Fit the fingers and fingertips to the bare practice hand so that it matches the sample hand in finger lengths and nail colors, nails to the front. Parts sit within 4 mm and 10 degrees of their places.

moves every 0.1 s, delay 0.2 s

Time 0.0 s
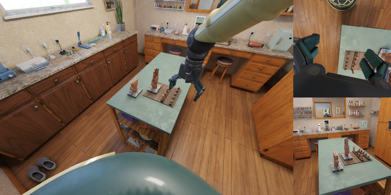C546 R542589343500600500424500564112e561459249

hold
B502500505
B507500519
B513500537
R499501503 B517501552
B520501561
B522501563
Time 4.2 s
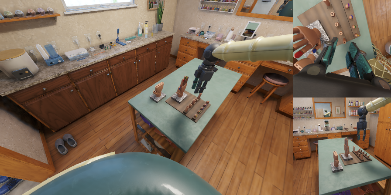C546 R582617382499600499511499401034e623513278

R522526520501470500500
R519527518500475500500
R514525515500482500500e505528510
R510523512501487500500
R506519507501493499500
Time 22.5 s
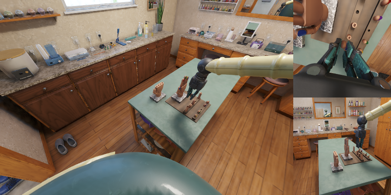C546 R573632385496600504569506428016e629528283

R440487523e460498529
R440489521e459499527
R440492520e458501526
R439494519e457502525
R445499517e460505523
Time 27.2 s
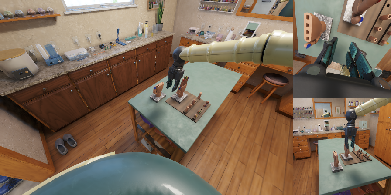C546 R546624394497600503569504428034e609524297

R553527481498500499500e532512480
R545532484e527517486
R533535489499500499500e518517493
R518534493e509516500
R508531496e504514503
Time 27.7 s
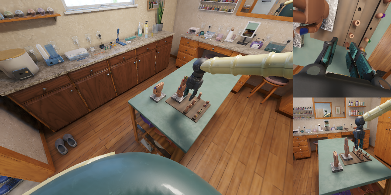C546 R575637384499600500569501427034e625529286

R502523497e501511504
R500516498e500507503
R499508499e500504502
hold
R500499500
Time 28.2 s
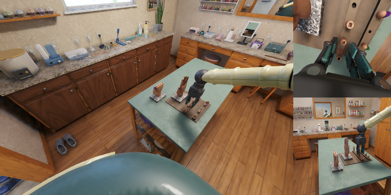C546 R580651381500600500569500428034e628536287

hold
R500501500
R500507500
R501513500
R501516500
R500515500
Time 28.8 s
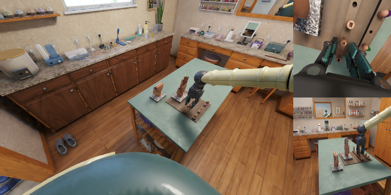C546 R580653381500600500569500428034e628537288

R499510499
R499506499
hold
hold
R500500500500500500475
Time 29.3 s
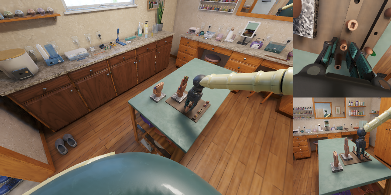C546 R580660381500600500569500428034e628540289

hold
hold
R500499500
hold
hold
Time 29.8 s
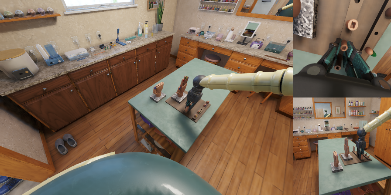C546 R580660381500600500569500428016e628540289

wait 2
R500492500
R499483500e502492495
R498472500e502488493
R497464500e500481491
R493452505e495476493
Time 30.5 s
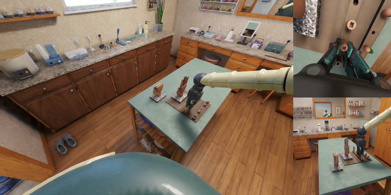C546 R580655381500600500569500428016e628538288

R488444510e490474496
R480443516e484477502
R473447523e477481510
R465456530e469487519
R457466534e463494526
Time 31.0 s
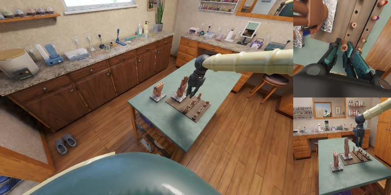C546 R574628386500600500569500428016e625526286

R452478536e458501531
R449486536500500499500e455505532
R449495537e453513534
R450502539e451518533
R454511536e454522530
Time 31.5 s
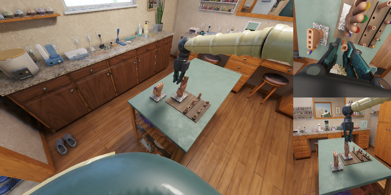C546 R550614404500600499569499428016e604524299

R460517531e459523526
R471522522e470522519
R481524514
R491520507
R497514503
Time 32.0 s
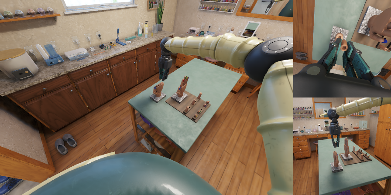C546 R529621420501600499569499428016e582535315

R500507501
hold
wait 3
R501501500
R501502500
R500504500
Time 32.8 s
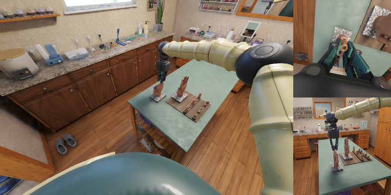C546 R528626422500600500569499428016e579540317

R500505500
R500506499
R500506499
R500506499
R500507500
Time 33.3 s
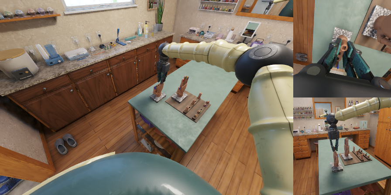C546 R528629422500600500569499428016e579540317

R500506500
hold
R500503500
hold
hold
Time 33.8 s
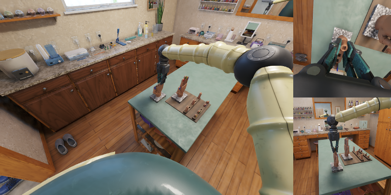C546 R528631422501600500569499428016e579541318

R500501500500500500518
R500500500
hold
hold
hold
hold
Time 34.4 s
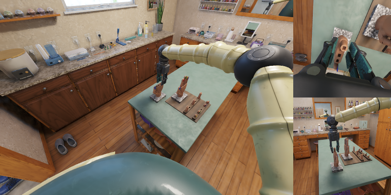C546 R528631422501600500569499428034e579541318

hold
R500489500
R502478499e503490496
R508467497e508485493
R515462494e514480488
R530461487
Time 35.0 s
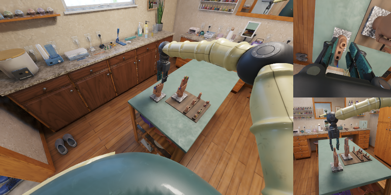C546 R529625421501600500569499428034e579539317

R542466479500500501500
R553472474501500501500e548476469
R559479472501500501500
R563485471500500502500
R563488471500500502500e550489463
